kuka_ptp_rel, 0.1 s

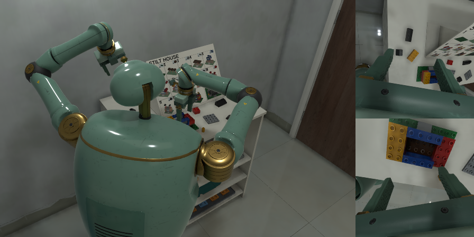R joints 118 17 -91 93 -117 111 -34, 540 -33 117, 0 0 -100, 96 -28 0, 81. L joints 137 58 -75 116 147 -132 150, 507 268 318, 43 0 -90, 61 -74 29, 73. Torso joints 145. Base. Camera -511 -291 926, 76 21 -61, 28 -96 2

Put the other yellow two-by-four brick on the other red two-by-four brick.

R: PTP_REL {A1 0.00, A2 0.08, A3 0.02, A4 0.10, A5 0.00, A6 -0.01, A7 0.02}
L: PTP_REL {A1 0.07, A2 -0.06, A3 -0.04, A4 0.02, A5 0.05, A6 -0.02, A7 0.09}
SET_base({forward 6.0, left -9.9, turn_left 3.38})
